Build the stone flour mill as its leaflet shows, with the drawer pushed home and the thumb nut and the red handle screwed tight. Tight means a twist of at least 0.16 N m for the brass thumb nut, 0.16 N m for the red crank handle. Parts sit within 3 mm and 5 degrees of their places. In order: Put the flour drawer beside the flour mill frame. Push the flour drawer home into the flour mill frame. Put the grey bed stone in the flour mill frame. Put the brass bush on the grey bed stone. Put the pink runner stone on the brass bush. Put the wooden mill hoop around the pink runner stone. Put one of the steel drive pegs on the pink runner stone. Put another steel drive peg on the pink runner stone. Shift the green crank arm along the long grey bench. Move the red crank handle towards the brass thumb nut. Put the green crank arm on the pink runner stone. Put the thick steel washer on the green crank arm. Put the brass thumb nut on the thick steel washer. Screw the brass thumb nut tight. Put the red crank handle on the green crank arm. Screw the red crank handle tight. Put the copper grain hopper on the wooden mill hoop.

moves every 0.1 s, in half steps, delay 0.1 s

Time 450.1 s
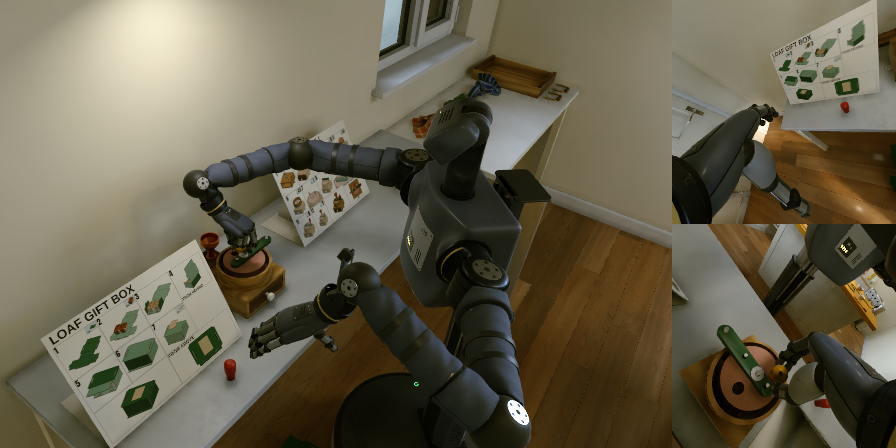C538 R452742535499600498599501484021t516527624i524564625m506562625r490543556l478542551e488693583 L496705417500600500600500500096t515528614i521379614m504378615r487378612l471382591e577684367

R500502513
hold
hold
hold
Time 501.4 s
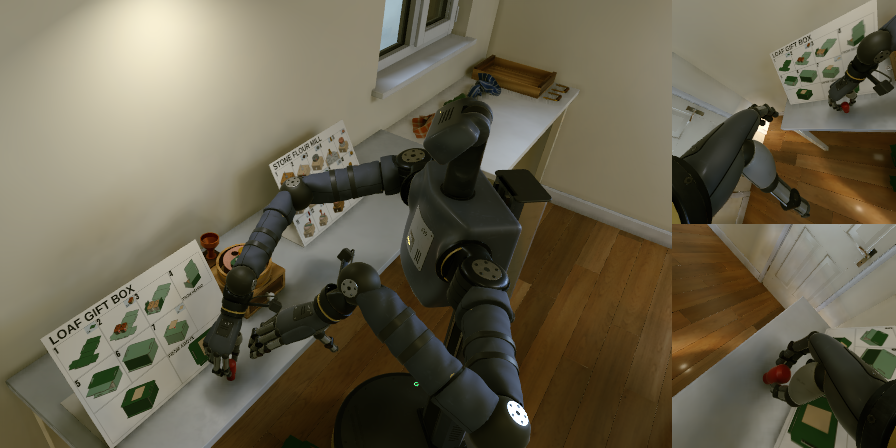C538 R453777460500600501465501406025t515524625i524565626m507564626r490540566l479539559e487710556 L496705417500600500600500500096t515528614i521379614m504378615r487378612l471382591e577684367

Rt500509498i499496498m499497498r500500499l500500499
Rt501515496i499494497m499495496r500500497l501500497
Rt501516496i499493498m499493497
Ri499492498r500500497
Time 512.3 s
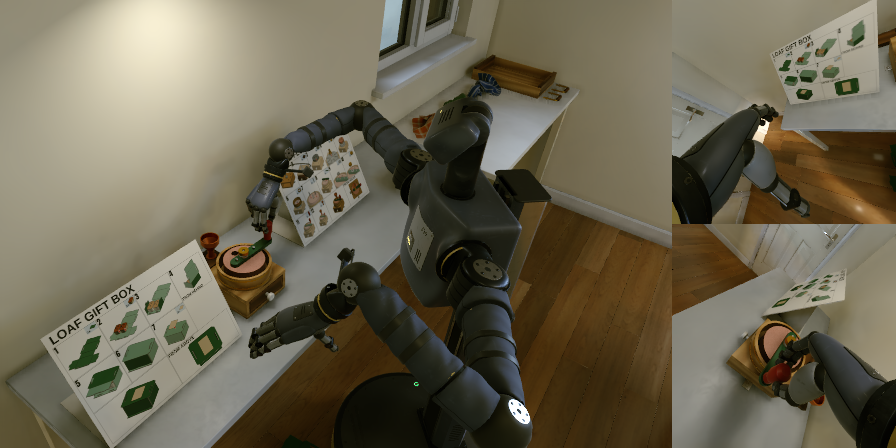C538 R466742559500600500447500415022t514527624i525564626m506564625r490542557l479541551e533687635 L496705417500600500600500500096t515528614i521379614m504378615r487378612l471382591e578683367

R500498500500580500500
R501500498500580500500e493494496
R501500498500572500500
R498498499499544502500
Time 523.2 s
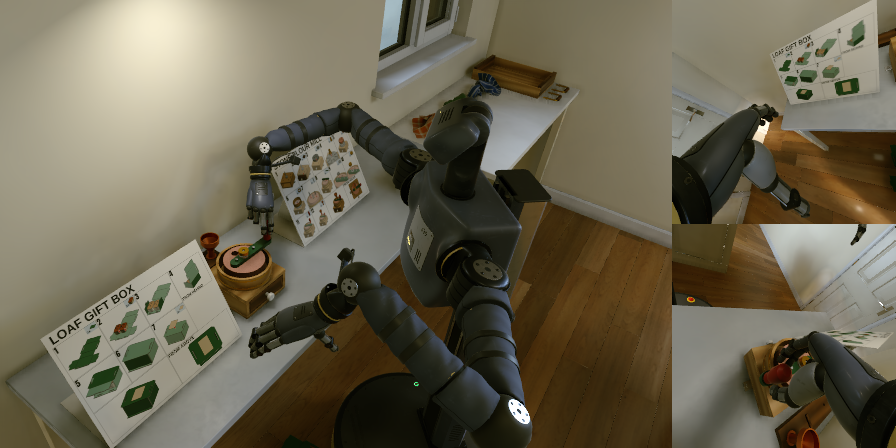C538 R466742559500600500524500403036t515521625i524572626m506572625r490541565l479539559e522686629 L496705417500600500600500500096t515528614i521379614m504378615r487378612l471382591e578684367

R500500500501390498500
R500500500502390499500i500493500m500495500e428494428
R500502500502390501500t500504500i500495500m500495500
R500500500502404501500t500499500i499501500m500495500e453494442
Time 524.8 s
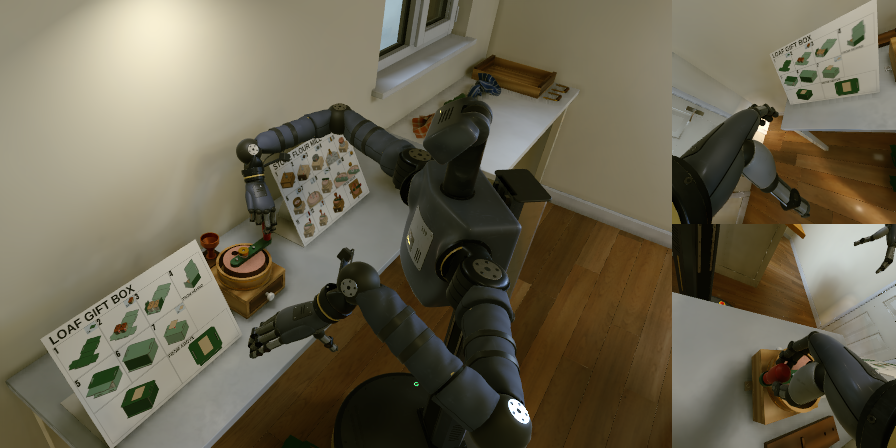C538 R466743559500600501530501405022t514527624i524565626m506563625r490540559l479539554e516686625 L495705417500600500600500500096t515528614i521379614m504378615r487378612l471382591e578683367

R500498500498604501500r500501498
R499500502499596502500
R500500500499588502500i498490498r500501499l500501499
R502498501499582502500
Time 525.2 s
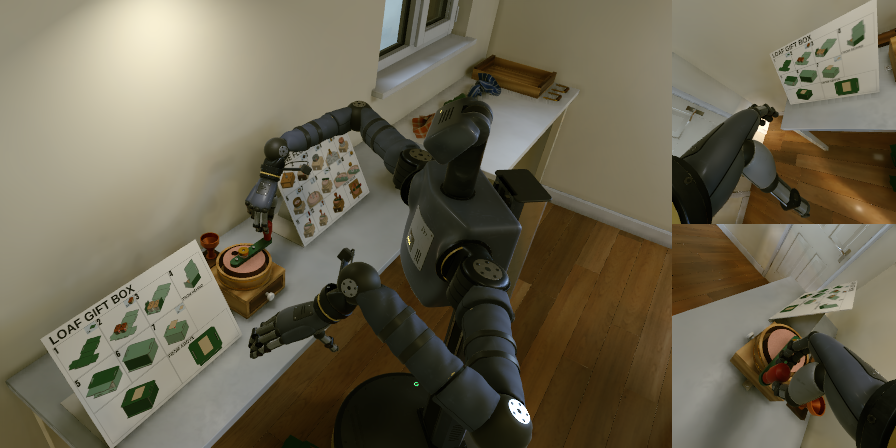C538 R466742559501600501458501409022t515527624i524565625m506563625r490541557l479540552e531687634 L496705417500600500600500500096t515528614i521379614m504378615r487378612l471382591e578683367

R502498501499580502500e522496509
R500500500500580500500t503514497i498490497m500496499r499501499l500501499
R501500498500580500500
R501500498500568500500
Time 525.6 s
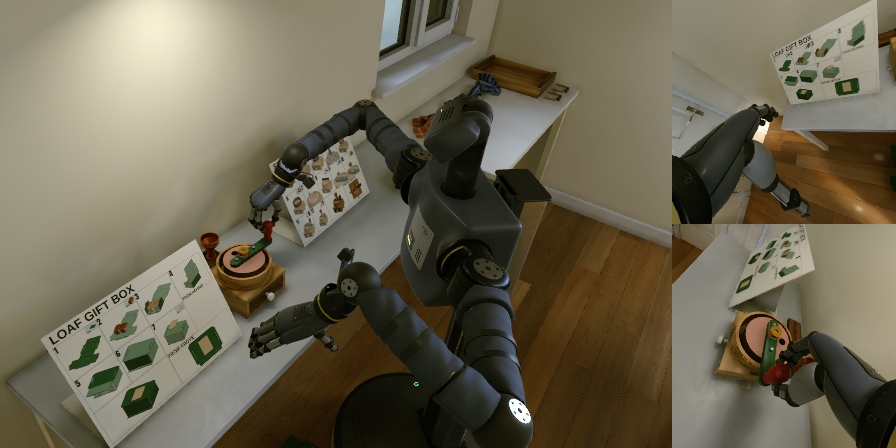C538 R466742560500600500415500447022t515527624i524565626m506562625r490542556l478542551e535687636 L496705417500600500600500500096t515528614i521379614m504378615r487378612l471382591e578683367

R498500499499538502500
R498500499
hold
Rt504515496r500501500
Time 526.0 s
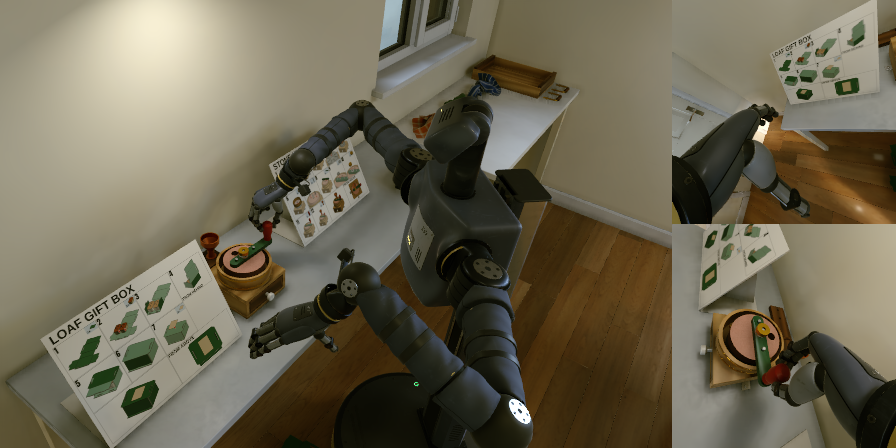C538 R466742559499600500405499469022t515527624i524564626m506562625r490542556l478542551e533687635 L496705417500600500600500500096t515528614i521379614m504378615r487378612l471382591e578683367

Rt502509498i499494498m500498499
R500500500501498498500t500502500i500499500m500499500r500500499
R500500500501490498500t500499500i500501500m500501500r500499500
R500500500500476500500t500497500i500502500m500503500
R500500500500458500500t500497500i500504500m500504500
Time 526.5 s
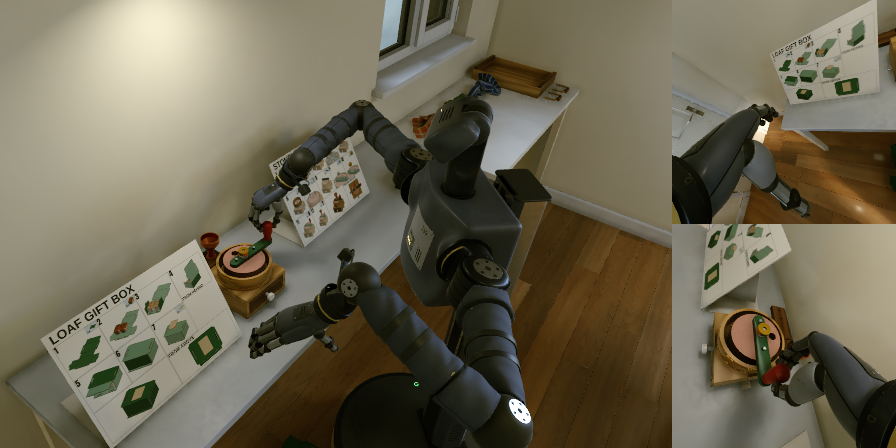C538 R466742559500600500406500466024t515525625i524565626m506563625r490542556l478542551e533687635 L496705417500600500600500500096t515528614i521379614m504378615r487378612l471382591e578683367

R500502500500438500500t500495500i500507500m500508500r500500502l500499501
R500500500500426500500t500497500i500505500r500499504
R499500502500422500500t500499500r500501505l500499504
R500500500499420502500r500499506l501497505e480492490 Le499500502
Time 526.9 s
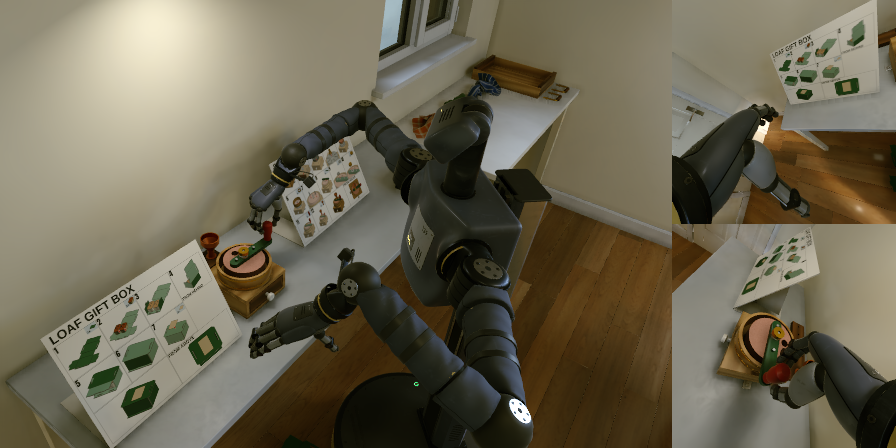C538 R466742559500600501432501426036t515521625i524572626m506571625r490541559l478541552e534687636 L496705417500600500600500500096t515528614i521379614m504378615r487378612l471382591e578683367

R500500500498418501500m501501500l501498506
R498498499500412500500r500499504l501499504
R500500500501402498500l500501503
R501500498500394500500r500500502l500500502
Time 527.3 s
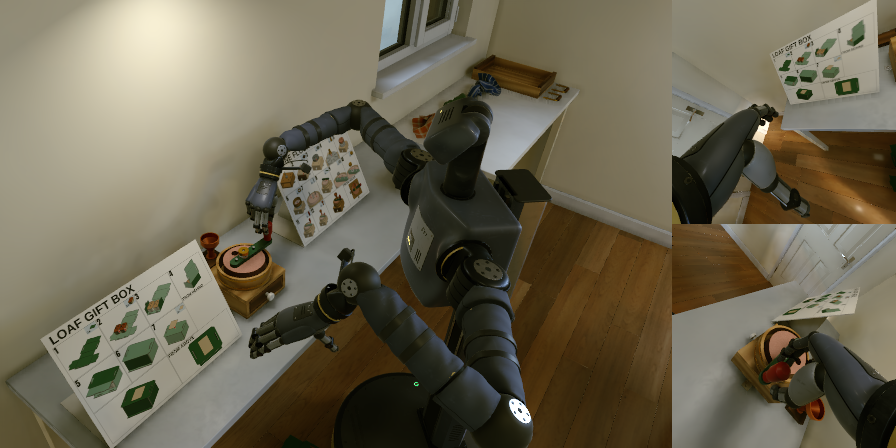C538 R466742560500600501479500402036t515521625i524572626m506572625r490540564l479539558e529686633 L496705417500600500600500500096t515528614i521379614m504378615r487378612l471382591e578683367

R501500498500390500500t500502500i499497500m500499500e423496445
R501500498500390500500t500506500i499494500m500495500 Le498506499
R500500500501390498500i500494500e425494431
R502500501502390499500t500505500i500493500m500495500
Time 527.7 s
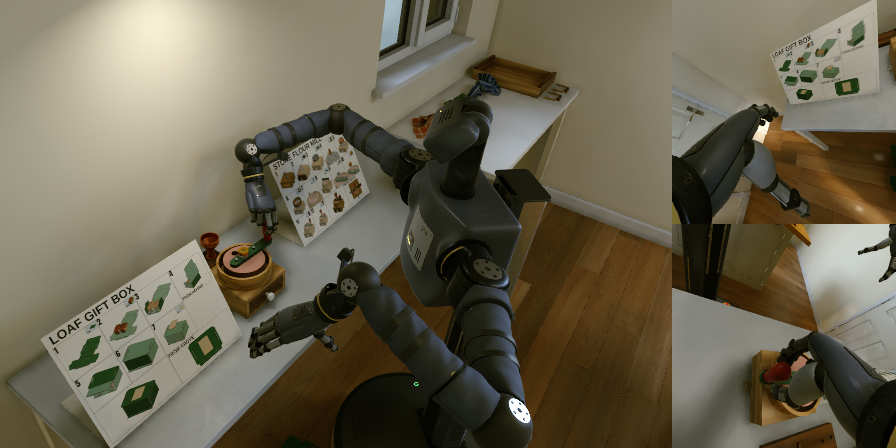C538 R466742559499600500555500416032t515523625i524570626m507571625r490540566l478539560e513686622 L495705417500600500600500500096t515528614i521379614m504378615r487378612l471382591e578683367

R500500500502390501500t500505500i500493500m500495500e438490429
R500502500502410501500t500500499i500499499m500495500
R500502500502440499500t500500499m500495500
R501502502502468499500t500506498i499494498m500499499
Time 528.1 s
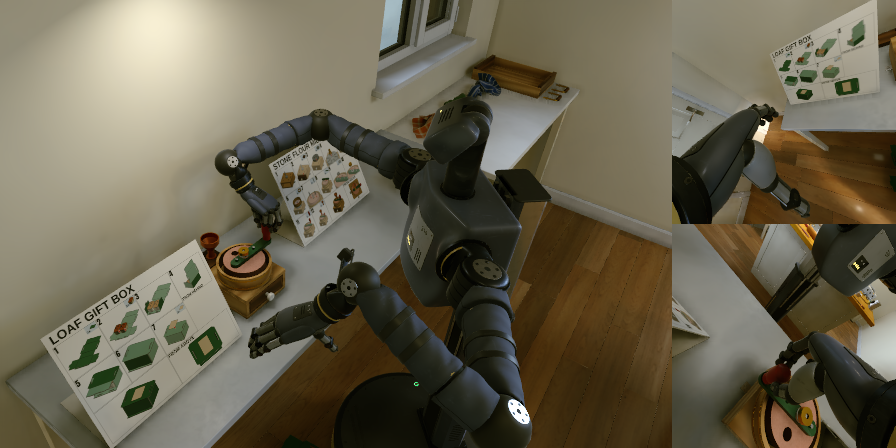C538 R466742559500600499597500476024t515526625i524565626m507565625r490540566l478539560e501684609 L495705417500600500600500500096t515528614i521379614m504378615r487378612l471382591e578683367

R501500502502490501500t500513498i499491499m500498499r500500498l501501498
R499500502502514501500t500515498i499491499r500500497
R500500500502538501500t501513497m500497499l501501497
R500502500500568500500r500500497e530498538
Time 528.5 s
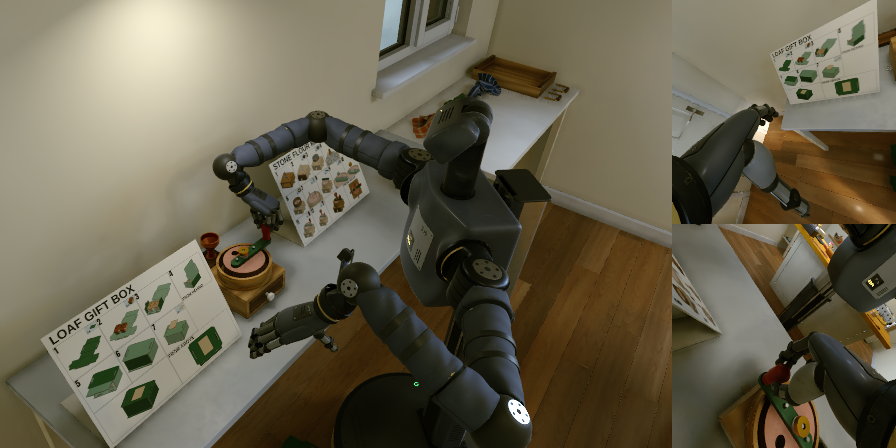C538 R466742559500600500598500482023t514527625i525565626m507565625r490540564l479540558e500685609 L495705417500600500600500500096t515528614i521379614m504378615r487378612l471382591e578683367

R502502501499596502500r500500497l500500498
R499500502499610502500t503513497i498490497m499495498l500500498
R499500502500614500500t503514497r500500497l500500498
R499500502500616500500t504516496i498489497m499494498l500501498e578500568
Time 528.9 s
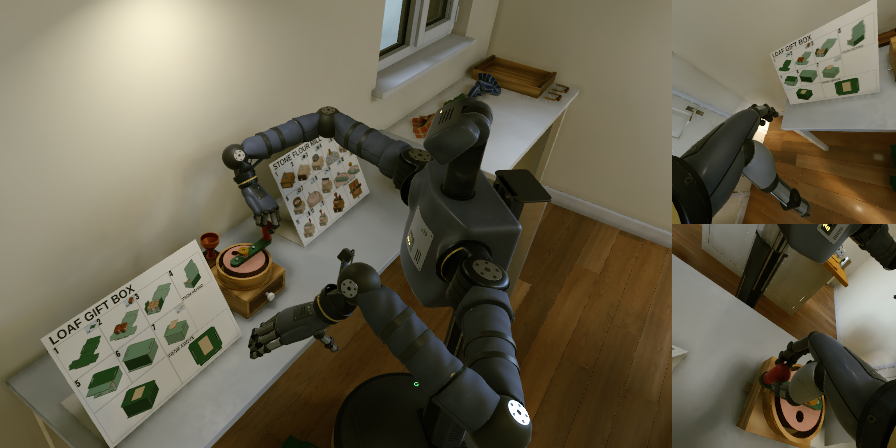C538 R466742559500600501571501430022t514527624i525564626m507564625r490540561l479540555e509685618 L496705417500600500600500500096t515528614i521379614m504378615r487378612l471382591e578684367

R501500502499616502500r500501497l500501498
R502500501499608502500m500495498l500501498
R502500501499600502500r500501498l500501498
R500500500499594502500r500501498l500501498
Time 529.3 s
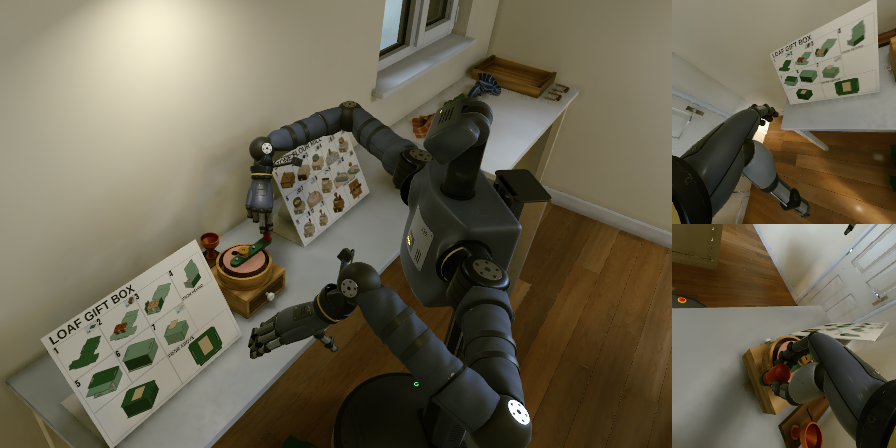C538 R466742559501600501497501400022t514527625i525564626m506563625r490541558l478541553e525686631 L496705417500600500600500500096t515528614i521379614m504378615r487378612l471382591e578684367

R500500500499588502500
R500500500499582502500
R500500500499578502500r499502499
R500500500500578500500e502494499
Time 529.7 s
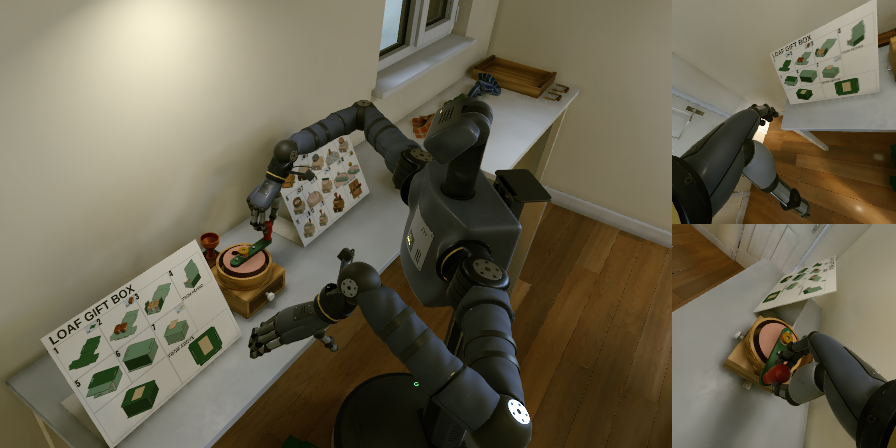C538 R466742559500600500437500423022t514527625i525564626m506563625r490542556l478542551e535687636 L496705417500600500600500500096t515528614i521379614m504378615r487378612l471382591e578684367

R501500498500580500500
R498500499500564500500
R498500499500532500500t505517496
hold
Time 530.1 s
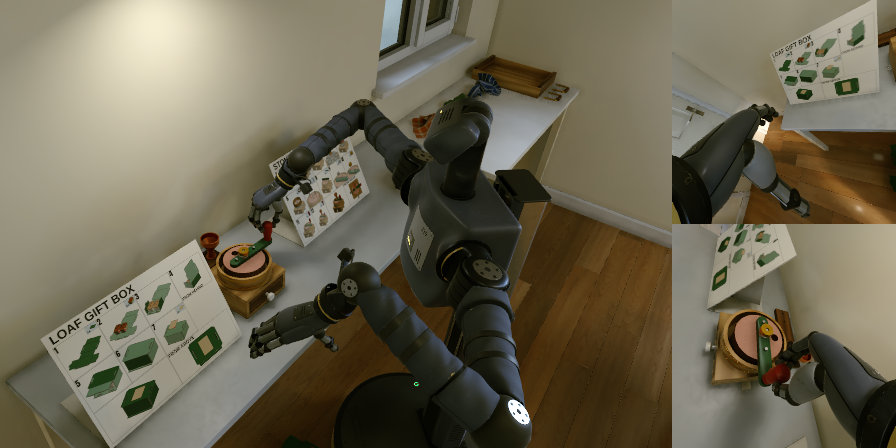C538 R466742559500600500406500466022t514527625i525564626m506563625r490543555l478542551e534686635 L496705417500600500600500500096t515528614i521379614m504378615r487378612l471382591e578684367

Rt505512497i498491497m500498499
hold
Rt502506499i499495499m500499500
R500502500500498500500t499500500i500500501m500499500
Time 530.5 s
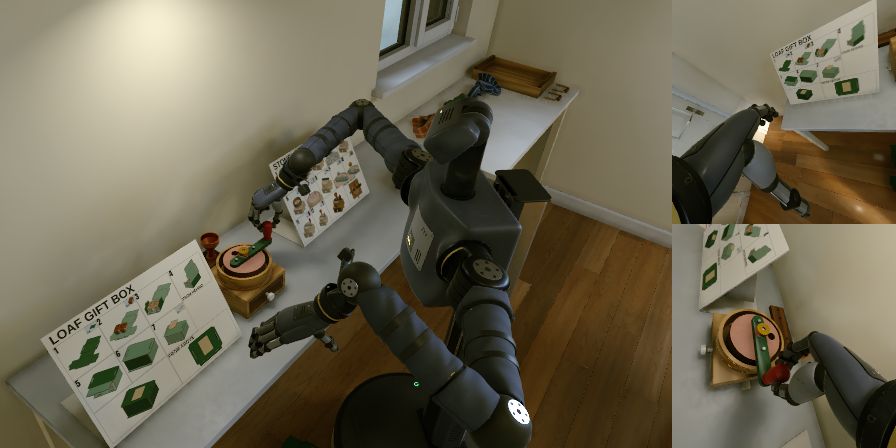C538 R466742559500600500405500469022t515527625i525564626m506563625r490543555l478542551e533686635 L496705418500600500600500500096t515528614i521379614m504378615r487378612l471382591e578684367

R500502500500488500500t499499500i500502500m500502500
R500502500500472500500t500498500i500503500m500503500
R500500500502452501500t500497500i500504500m500505500
R500500500500436500500t500494499i500509499m500507500r500499502l500499501
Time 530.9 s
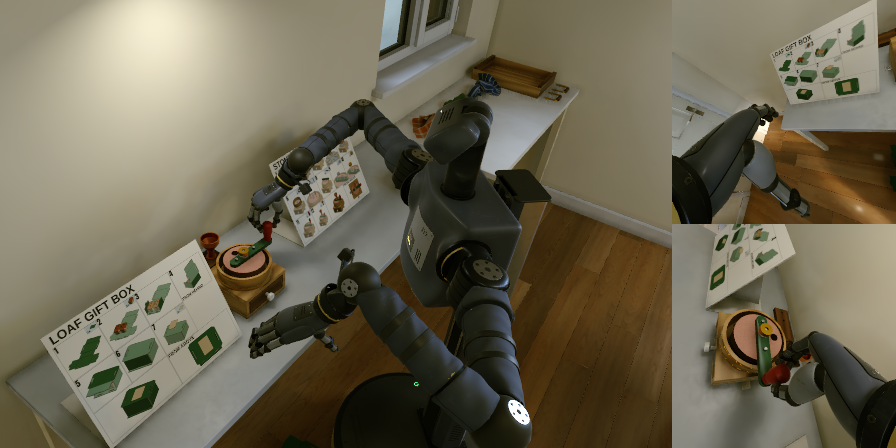C538 R466742559500600500409500460026t514524625i525566626m506565625r490543555l478542551e534686636 L496705417500600500600500500096t515528614i521379614m504378615r487378612l471382591e578684367

R500500500500426500500t500497499i499506499r501496504l501497503
R499498502500422500500r500499505l500499504
R500498500500420500500t501501500i499500500r500499503l501499503
R500500500498416499500r500500506l500501504e464488481
